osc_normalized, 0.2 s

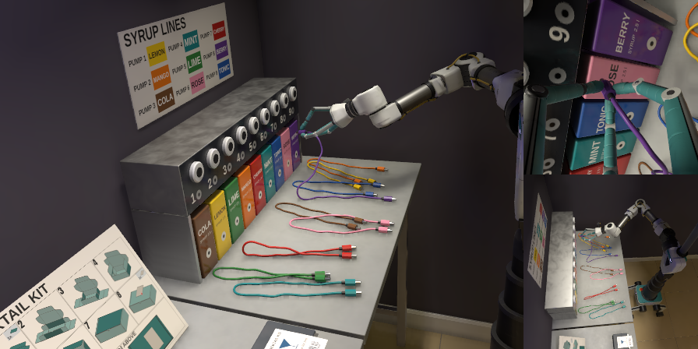R 742 -367 1063, 87 -10 -48, -44 29 -85, 11, tips 0 -17 198, 8 5 198, -8 4 198. Base. Camera 143 1255 1681, 40 -82 -41, -91 -39 -10

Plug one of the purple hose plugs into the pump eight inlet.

[0.053, 0.007, 0.134, -0.326, 0.007, 0.154, 0.73, 0.000, 0.000, 0.000, 0.000, 0.000, 0.000, 0.000, 0.000, 0.000, 0.000, 0.000, 0.000]
